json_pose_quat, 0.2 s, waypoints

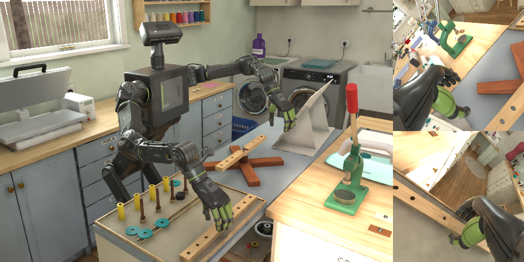R 646 -484 45, 0 -1 -100, 100 -5 0, 46, tips 15 16 124, 21 77 125, 4 78 125, -12 78 122, -27 80 110. L 601 91 154, 0 0 -100, -94 35 0, 65, tips 15 -7 125, 21 -86 125, 4 -86 126, -12 -87 122, -27 -89 109. Base. Camera 1088 -1209 663, -54 76 -36, 82 57 -2
{"right": {"position": [0.646, -0.484, 0.045], "rotation": [0.002, 0.724, 0.690, -0.003], "gripper": 0.046, "thumb": [0.015, 0.016, 0.124], "index": [0.021, 0.077, 0.125], "middle": [0.004, 0.078, 0.125], "ring": [-0.012, 0.078, 0.122], "little": [-0.027, 0.080, 0.110]}, "left": {"position": [0.601, 0.091, 0.154], "rotation": [0.001, -0.572, 0.820, 0.001], "gripper": 0.065, "thumb": [0.015, -0.007, 0.125], "index": [0.021, -0.086, 0.125], "middle": [0.004, -0.086, 0.126], "ring": [-0.012, -0.087, 0.122], "little": [-0.027, -0.089, 0.109]}, "base": [0.000, 0.000, 0.000]}

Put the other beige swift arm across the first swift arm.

{"right": {"position": [0.646, -0.484, 0.040], "rotation": [0.002, 0.724, 0.690, 0.000], "gripper": 0.047, "thumb": [0.015, 0.015, 0.124]}, "left": {"thumb": [0.015, -0.006, 0.125], "index": [0.021, -0.087, 0.126], "middle": [0.004, -0.087, 0.125], "little": [-0.028, -0.090, 0.109]}}
